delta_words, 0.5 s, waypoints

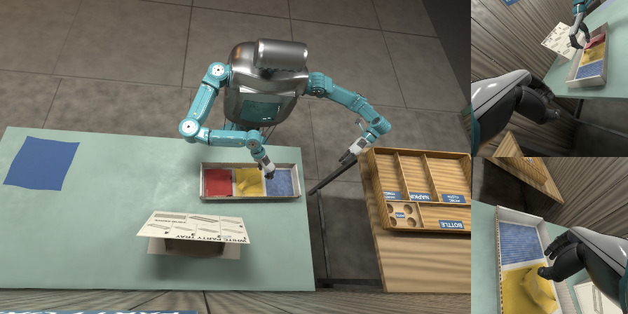R 288 1157 471, 2 100 -2, 72 -3 -70, 29, tips 15 25 124, 21 68 125, 4 69 125. L 671 1085 529, -19 96 -20, 65 28 71, 27, tips 15 -26 124, 21 -68 125, 4 -68 125. Base. Camera 2076, 11 90 42, 99 -13 0

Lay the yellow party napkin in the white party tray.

R left 42 down 44 away 1 tipnear 5 cw 8 tipright 5 open 2t500499500i500501500m500501500 L right 0t500500500i500499499m501500501 B500500500
